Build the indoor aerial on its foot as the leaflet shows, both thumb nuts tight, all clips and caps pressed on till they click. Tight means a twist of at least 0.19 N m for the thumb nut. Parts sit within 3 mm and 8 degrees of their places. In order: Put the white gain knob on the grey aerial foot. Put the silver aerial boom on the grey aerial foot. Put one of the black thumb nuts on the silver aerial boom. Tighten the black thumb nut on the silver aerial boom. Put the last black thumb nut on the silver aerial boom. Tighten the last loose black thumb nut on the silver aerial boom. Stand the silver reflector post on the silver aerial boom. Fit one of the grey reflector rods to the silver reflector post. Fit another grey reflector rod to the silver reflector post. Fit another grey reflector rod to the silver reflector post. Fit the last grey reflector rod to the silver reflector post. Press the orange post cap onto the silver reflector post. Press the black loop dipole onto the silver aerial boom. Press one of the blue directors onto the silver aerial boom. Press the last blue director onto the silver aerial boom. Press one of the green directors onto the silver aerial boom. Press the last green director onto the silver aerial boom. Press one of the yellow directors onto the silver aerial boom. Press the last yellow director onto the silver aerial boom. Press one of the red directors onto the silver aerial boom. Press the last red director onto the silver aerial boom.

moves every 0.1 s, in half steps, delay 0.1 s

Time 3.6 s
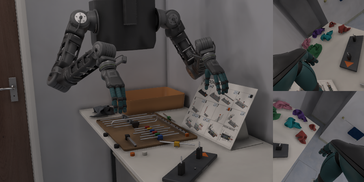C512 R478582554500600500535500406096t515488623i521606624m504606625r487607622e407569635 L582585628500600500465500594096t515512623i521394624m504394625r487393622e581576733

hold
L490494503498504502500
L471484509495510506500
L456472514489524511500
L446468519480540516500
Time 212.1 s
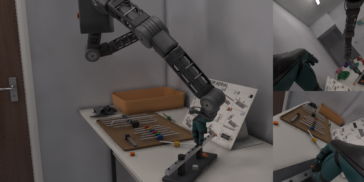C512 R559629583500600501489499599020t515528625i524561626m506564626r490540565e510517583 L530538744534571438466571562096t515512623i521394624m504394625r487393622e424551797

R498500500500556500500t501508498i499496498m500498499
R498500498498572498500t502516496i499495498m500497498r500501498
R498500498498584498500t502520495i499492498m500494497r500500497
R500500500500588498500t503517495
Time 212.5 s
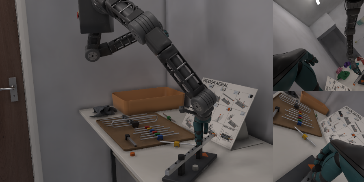C512 R559629582501600500540499591017t514530624i524560626m506563626r490541564e501510574 L530538744534571438466571562096t515512623i521394624m504394625r487393622e424551797

R500500502500588500500i498491497m500492496r500500497
R500500502500578500500r500500497
R500500502498566498500
R500498500498556498500m499492497r500501497
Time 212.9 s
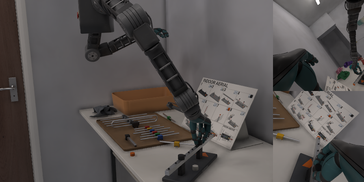C512 R559629583501600500580499560017t514530624i524559626m507563625r490540560e492506568 L530537744534571438466571562096t515512623i521394624m504394625r487393622e424551797

R500498500500536500500
hold
Rr500501498
Rt504511498i499493498m500494498
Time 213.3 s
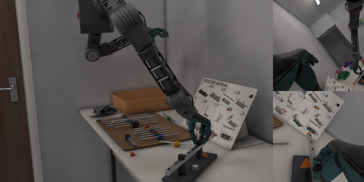C512 R559629583501600500591499541017t514530624i524560626m506563625r490542558e489506567 L530537744534571438466571562096t515512623i521394624m504394625r487393622e424551797

Rr500501498
Rr500501499
hold
R498498498
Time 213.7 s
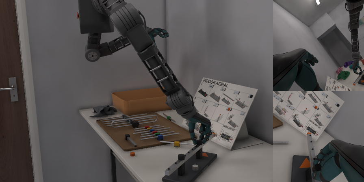C512 R559629582501600500591499542017t515530625i524560626m506563626r490543556e489506567 L530537744534571438466571562096t515512623i521394624m504394625r487393622e424551797

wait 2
R498496500500498500500t502509498i498494498
R500494500500490500500t501504499i499498499m500498499
R500492498500468500500t500499500i500501500m500501500
R500490498500446500500t500497500i500502500m500503500
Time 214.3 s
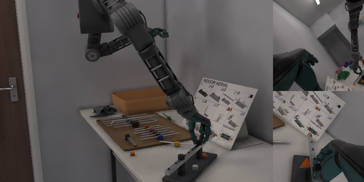C512 R559628582502600500586499551019t515529625i524562626m506565626r490543556e491505567 L530538744534571438466571562096t515512623i521394624m504394625r487393622e424551797

R500492498500424500500t500495500i500504500m500505500
R498498498500410502500t500491500i500512499m500508500r500498504
R498502500502402502500t500494500i500510499m500505500r500497506
R500502500502402502500t500498499i500505499r501497507
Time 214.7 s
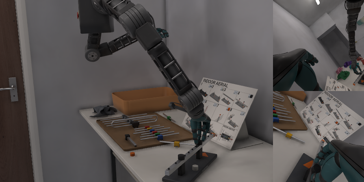C512 R559627582502600501541499591036t515521625i524572626m506572626r490541559e500509573 L530538744534571438466571562096t515512623i521394624m504394625r487393622e424551797

R500506500502402502500r500499506
R502508500500406502500
R502506502500438500500
R502502502500474500500r500500501
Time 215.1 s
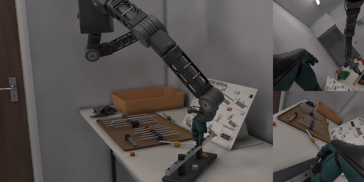C512 R559628583501600501481499598036t515522624i524572625m506572626r490540565e511518585 L530537745535571438466571562096t515512623i521394624m504394625r487393622e424551797

R498502498
hold
hold
hold
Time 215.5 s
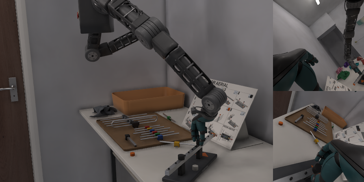C512 R559628582501600501479499598036t515522624i524572625m506572626r490540566e511519586 L530538744534571438466571562096t515512623i521394624m504394625r487393622e424551797

hold
hold
R502502502
hold
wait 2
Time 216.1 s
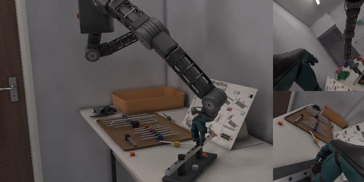C512 R559629582501600501479499598036t515522624i524572625m506572626r490540566e512519586 L530538744534571438466571562096t515512623i521394624m504394625r487393622e424551797

R498500500500502500500t500503500i500496500m500494499
R498500500500506500500t500504500
R498500500500508500500i500496500m500494499
R500500498500510500500t500503500i500496500m500495500
R500500500500516500500t500503500i500496500m500496500
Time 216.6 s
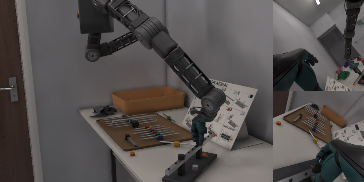C512 R559629582501600501483499599026t515525624i524568625m506565625r490540566e510518585 L530538744534571438466571562096t515512623i521394624m504394625r487393622e424551797

R500500500500524500500i499496500m500501500
R498500498500542500500t499503500i499496500
R498500500500560500500t500503500i500496500m500501500
R498500502498578500500t500504500i500496500
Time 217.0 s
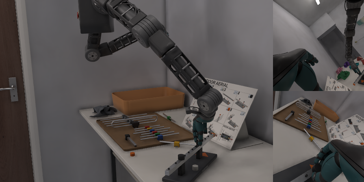C512 R559629582501600501507499600021t515528624i523563625m506565625r490540566e505514578 L530537744534571438466571562096t515512623i521394624m504394625r487393622e424551797

R500500502498590500500t501502500i500499500m500499500
R500500502500596498500t501508498i499498499m500496499r500501498
R502498500500594498500t502513496i499495498m500493497r500500497
R500498500498570498500t502514495r500500497
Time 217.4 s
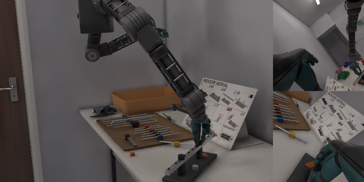C512 R559629583501600501566499575018t515530624i524561625m506565625r490540565e494507569 L530538744534571438466571562096t515512623i521394624m504394625r487393622e424551797

R502498500498546498500t501514496i499493498m500492497r500500497
R502498500500534498500t501511497i499494498m500493498r500500497
R502498498500530500500t501509498i499496499m500494498r500500497
R502498498500530500500r500501497
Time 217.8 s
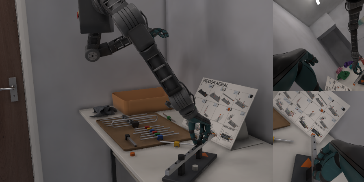C512 R559629583501600500588499548017t515531624i524560625m507565625r490540561e489506567 L530537744534571438466571562096t515512623i521394624m504394625r487393622e424551797

R504498498498530498500r500501497
R502498498498522500500
Rr500501498
Rm499494498
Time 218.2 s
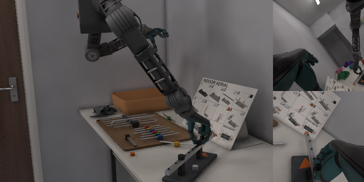C512 R559629583501600500595500531017t515531624i524561625m507565625r490541557e484508566 L530537744534571438466571562096t515512623i521394624m504394625r487393622e424551797

Rt501511497m499493498r500501499
Ri499495499m499494498r500501499
R502496498500498498500t500505499i500498499m500497499r500501500
R502496498500494498500t500499500i500501500m501501500r500499501
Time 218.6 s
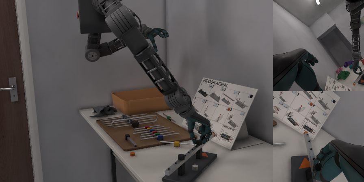C512 R559629583501600500595499531017t516531624i524561625m506564625r490543556e484508566 L530538744534571438466571562096t515512623i521394624m504394625r487393622e424551797

R502494498500486500500t500497500i500503500m501503500r500499501
R500494498500474500500t500496500i500504500m500505500
R500494498500468500500t499493500i500509500m500507500r500499503
R496498500502466502500t499493500m500504500r500499505
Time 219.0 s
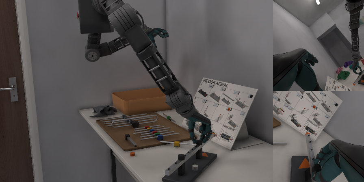C512 R559628582502600499590498544026t516526624i524565625m507569625r490542557e489505567 L530537744534571438466571562096t515512623i521394624m504394625r487393622e424551797

R498500502502452502500t499496500m500502500r500499506
R498500500502424500500t500499500r500499506
R500500500500402500500i500501500e555524533
R498500498500394502500
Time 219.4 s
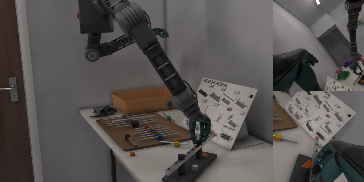C512 R559628582502600501562498578035t515521624i524571625m507572625r490540564e497507571 L530538744534571438466571562096t515512623i521394624m504394625r487393622e424551797

R502502500502394502500r500500501
R500508500502394502500
R502508502502414502500
R502506502500454502500
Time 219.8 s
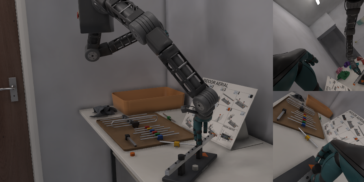C512 R559628582501600501491499600036t515521624i524572625m507572625r490540566e510518584 L530538744534571438466571562096t515512623i521394624m504394625r487393622e424551797

R500502500500486500500
R498502500500498500500
hold
hold
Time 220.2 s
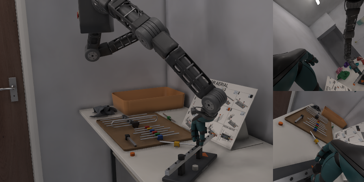C512 R559629582500600501479499598036t515521624i524572625m507572625r490540566e512519587 L530538744534571438466571562096t515512623i521394624m504394625r487393622e424551797

hold
R500498500500504500500t500505500i500496500m500495500
R500498500500506500500i500495500
R502498500500506500500t500505500i500495500m500494500
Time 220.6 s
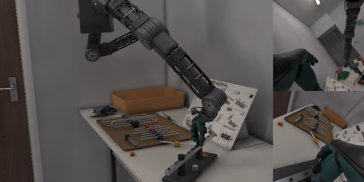C512 R559629582500600501480499598031t515524624i524570625m507569626r490540566e511519586 L530538744534571438466571562096t515512623i521394624m504394625r487393622e424551797

R502500500500506500500t500504500i500495500m500494500
R500500500500508500500t500504500i500495500m500494500
R498500500500508500500t500504500i500495500m500494500
R498502500500510500500t500499500i500495500m500500499
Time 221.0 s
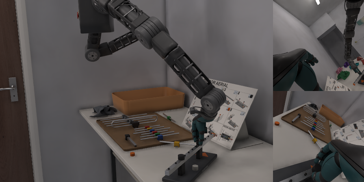C512 R559628583500600501486499599020t515528625i524563625m507563626r490540566e510518584 L530537744534571438466571562096t515512623i521394624m504394625r487393622e424551797

R500504500500514500500i500495500
R500504500500524500500t501506498i499498499m499495498
R498504500498534500500t502517495i498495497m499490497r500501498
R498504500498538500500t502525492i498491496m499488495r500500497
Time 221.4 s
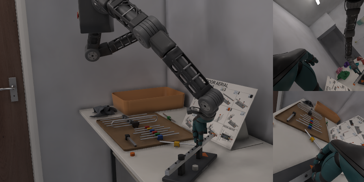C512 R559629583500600501503499600018t514529624i524560625m506562625r490540565e507516581 L530537744534571438466571562096t515512623i521394624m504394625r487393622e424551797

R500504500500538498500t503523493m500488495r500500497
R500504500500538498500t505525492i498490497m500487495r500500497
R500504502500538500500t506527490i498488496m499485494r500500497
R500504502500538500500t507528490m499484493r500500497
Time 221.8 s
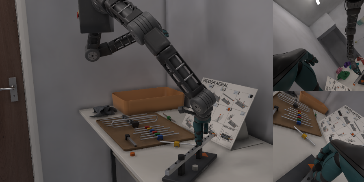C512 R559629583501600501530499596016t512530624i524560625m507562625r490540561e502512576 L530538744534571438466571562096t515512623i521394624m504394625r487393622e424551797

R500504502500536500500r500501497
R498504502500524500500t507528489m499484493r500501497
hold
R500504500t509528489r500501498
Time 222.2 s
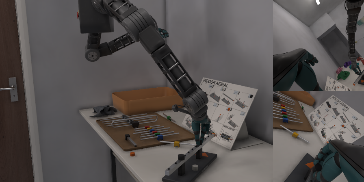C512 R559629583501600501545499589016t511530624i525559625m507563625r490541558e499510573 L530538744534571438466571562096t515512623i521394624m504394625r487393622e424551797

hold
hold
R500504502500514500500
R500504502498528500500
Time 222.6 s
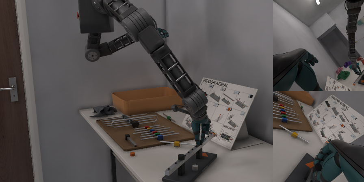C512 R559629583501600501548499587016t512530624i525559625m506562625r490542556e499510573 L530538744534571438466571562096t515512623i521394624m504394625r487393622e424551797

R500504502498534500500t510528489i497489496r500501499
R500504502500532500500
R500504500500522500500
hold
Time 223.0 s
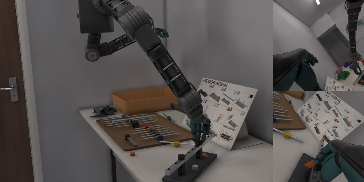C512 R559629583501600500565499576015t515530624i524558624m506563625r490543555e495508570 L530538744534571438466571562096t515512623i521394624m504394625r487393622e424551797

hold
R502504498500514500500
R502504498500524500500
R500504498498518500500
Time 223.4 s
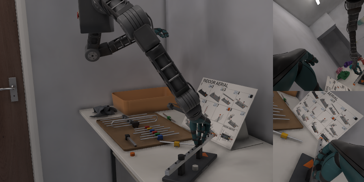C512 R559629583501600501572499570015t515530624i524557624m506562625r490543555e494507569 L530538744534571438466571562096t515512623i521394624m504394625r487393622e424551797

R500504498498508500500t506528489m499483492
hold
hold
R500504498500510500500
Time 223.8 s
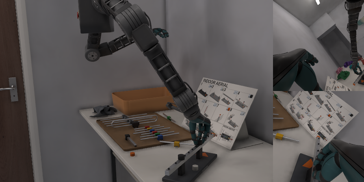C512 R559629583501600500574499567015t515530624i524557624m507562625r490543555e493507569 L530538744534571438466571562096t515512623i521394624m504394625r487393622e424551797

R502504498500518500500
R500504498500514500500i498492497
hold
hold
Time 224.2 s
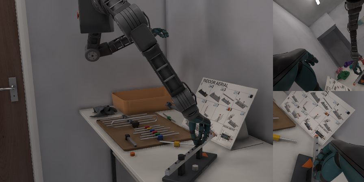C512 R559629583501600501579499561015t514530624i524557624m507563625r490543555e492506568 L530538744534571438466571562096t515512623i521394624m504394625r487393622e424551797

R502500498498502500500t506522493i498494498m498486494
R502494498t502508498i499498499m499495498
R502478498500502500500t500499500i500501500m500501500
R502458498t500497500i500503500m501503500
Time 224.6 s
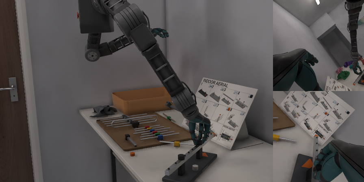C512 R559629583501600500579499561017t514530624i523558625m506564626r490543555e492505568 L530538745534571438466571562096t515512623i521394624m504394625r487393622e424551797

R504438498t500495500i500504500m501504500
R500438500t500492500i500511501m500508500r500498504
R498462502i500510501m500506500r500497506
Rt501497500i500507500r500497507
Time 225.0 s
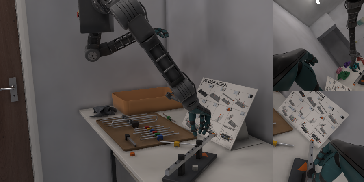C512 R559617583502600500580499560031t514523624i523566625m507570626r490542558e489496564 L530537744534571438466571562096t515512623i521394624m504394625r487393622e424551797

Ri500503500m499501500r500499506
Rm499500500r500500504
Rr500501503 B499500501
R500500500 B491498506
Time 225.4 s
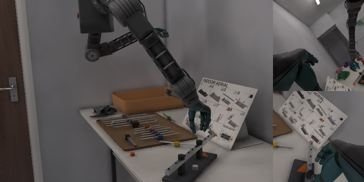C512 R559616583501600500580499560035t515521624i523571625m506572626r490540565e489496564 L530537744534571438466571562096t515512623i521394624m504394625r487393622e424551797

B477495515
B461492524
B450491530
B447491532
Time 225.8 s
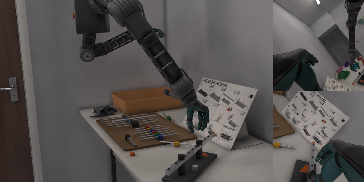C512 R554616585501600500577499564035t515521624i523571625m506572626r490541566e483496562 L517537745537571440463571560096t515512623i521394624m504394625r487393622e405551790

B453492530
B464495523
B481499513
hold
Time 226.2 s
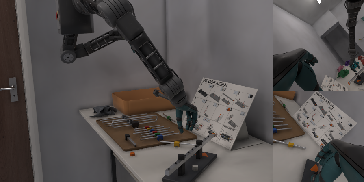C512 R545616587501600500571499570035t515521624i523571625m506572626r490541566e477496560 L495538744542571443458571557096t515512623i521394624m504394625r487393622e383551782

hold
hold
hold
hold
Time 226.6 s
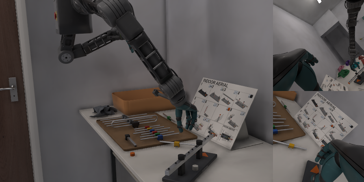C512 R545616588501600500571499570035t515521624i523571625m506572626r490541566e478496561 L495537744542571443458571557096t515512623i521394624m504394625r487393622e384551783

hold
hold
hold
R504502504498498498500
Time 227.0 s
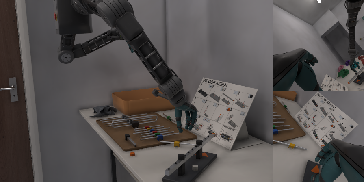C512 R545616588501600500571499570035t515521624i523571625m506572626r490541566e478496560 L495538744542571443458571557096t515512623i521394624m504394625r487393622e384551783

R507504507496496496500
R509506511493494493500
R511508513491494491500
R512508517489492489500
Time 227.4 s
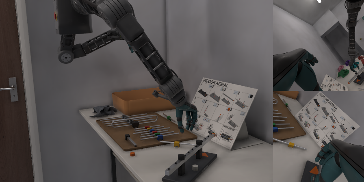C512 R547618590506600496569499573035t515521624i523571625m506572626r490541566e479497561 L495538744542571443458571557096t515512623i521394624m504394625r487393622e384551783

R514510519487490487500
R514510521483488486500
R514512525481486486500
R515512528479484486500
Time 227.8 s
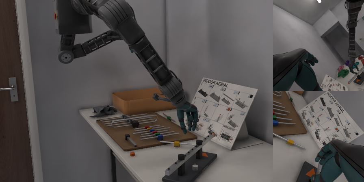C512 R551620594516598485562501578035t515521624i523571625m506572626r490541566e479500562 L495538744542571443458571557096t515512623i521394624m504394625r487393622e384551783

R512514527477484486500
R509514529473482487500e505516509
R503514530471480491500e503520508
R499512532469478493500
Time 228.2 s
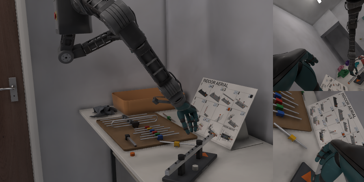C512 R553622600527592470552512584035t515521624i523571625m506572626r490541566e481504564 L495538744542571443458571557096t515512623i521394624m504394625r487393622e384551783

R491516531466476497500e503524510
R487514533466474499500e503526512
R481512534466472503500e501528512
R473510536465470507500e499528512
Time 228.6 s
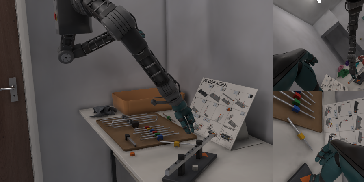C512 R550625606535581453534536587035t515521624i523571625m506572626r490541566e481509566 L495538744542571443458571557096t515512623i521394624m504394625r487393622e384551783

R464510537467466513500e499532514
R458508538466462517500e497530514
R454504538468458521500e497530514
R448502541472456523500e495530514
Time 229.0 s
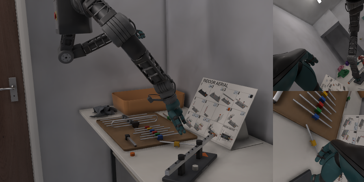C512 R542626613539574445508557582035t515521624i523571625m506572626r490541566e480516569 L495538744542571443458571557096t515512623i521394624m504394625r487393622e384551783

R444500541473452528500e493530513
R440496543477450532500e491530513
R438492542483448535500e489530513
R436488542487446535500e487528513
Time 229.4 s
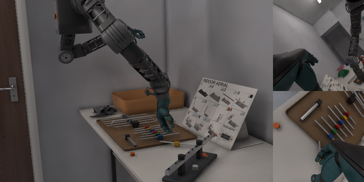C512 R528625623543575449461566565035t515521624i523571625m506572626r490541566e478522572 L495537744542571443458571557096t515512623i521394624m504394625r487393622e384551783

R434484542491444535500e487528513
R436482542496442538500e487528513
R438480538500442538500e487526513
R438478538505444537500e485526513
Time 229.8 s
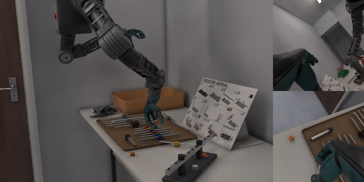C512 R514622633539585466423551538035t515521624i523571625m506572626r490541566e476527574 L495537744542571443458571557096t515512623i521394624m504394625r487393622e384551783

R438476536507446535500e485524513
R443474533509448535500e485524513
R449472531513450533500e485522513
R451472528515452532500e485520511
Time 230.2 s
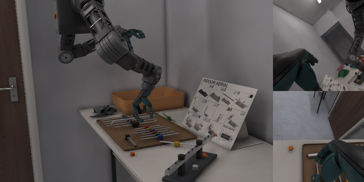C512 R503617639528594483405530512035t515521624i523571625m506572626r490541566e472532577 L495537744542571443458571557096t515512623i521394624m504394625r487393622e384551783

R453472526517456530500e485516509
R458472522517460528500e487514509
R464474519516464524500e487514509
R466476515514468521500e489514507
